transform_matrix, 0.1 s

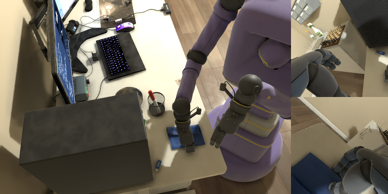R 518 -177 16, -3 -2 -100, 73 68 -3, 23, tips 17 20 106, 26 59 106, 7 59 106. L 523 -58 266, 0 0 -100, -100 0 0, 83, tips 17 11 104, 26 -92 107, 7 -92 107. Camera 982 3 1095, -44 -37 -82, -57 82 -7
right matrix: -0.677 0.735 -0.031 0.518 0.736 0.677 -0.016 -0.177 0.010 -0.034 -0.999 0.016; gripper: 0.023; thumb: 0.017 0.020 0.106; index: 0.026 0.059 0.106; middle: 0.007 0.059 0.106
left matrix: 0.000 -1.000 -0.002 0.523 -1.000 0.000 0.002 -0.058 -0.002 0.002 -1.000 0.266; gripper: 0.083; thumb: 0.017 0.011 0.104; index: 0.026 -0.092 0.107; middle: 0.007 -0.092 0.107

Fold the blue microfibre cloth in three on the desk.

right matrix: -0.677 0.735 -0.031 0.515 0.736 0.677 -0.014 -0.180 0.011 -0.033 -0.999 0.013; gripper: 0.015; thumb: 0.017 0.024 0.106; index: 0.026 0.055 0.106; middle: 0.007 0.055 0.106
left matrix: 0.000 -1.000 -0.001 0.523 -1.000 0.000 0.001 -0.058 -0.001 0.001 -1.000 0.266
